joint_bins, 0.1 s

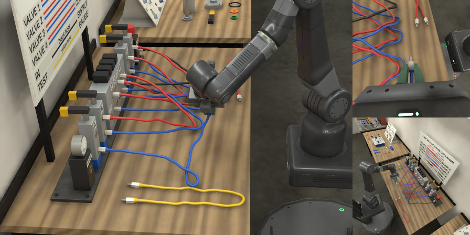R joints -35 26 99 -25 78 138, 435 81 81, -3 -53 -85, -100 5 1, 15. Torso joints 324. Base. Camera 302 1563 1025, 13 -83 -54, -99 -13 -5

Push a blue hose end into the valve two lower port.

130 120 133 118 122 111 1 128 128 128 128
